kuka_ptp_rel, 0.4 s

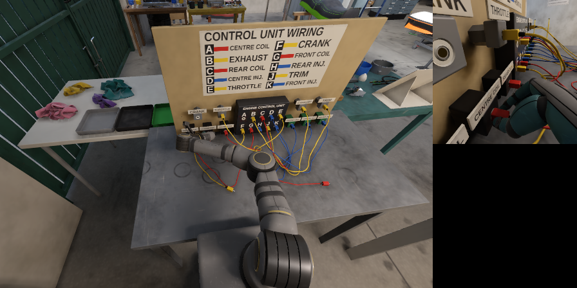R joints 17 98 85 77 28 -101 -14, 640 100 64, 74 -2 -67, -2 -100 0, 2, tips 11 30 103, 13 52 105, 6 38 53. Torso joints 588. Base. Head -8 49. Camera 14 148 707, 65 -9 -75, -14 -99 0

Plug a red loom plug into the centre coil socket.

PTP_REL {A1 1.56, A2 0.04, A3 -0.36, A4 3.60, A5 0.04, A6 -1.75, A7 1.14}
GRIP(1.9)
SET_thumb({thumb_x -5.6, thumb_y -22.3, thumb_z 9.5})
SET_index({index_x -4.6, index_y 23.1, index_z 9.4})
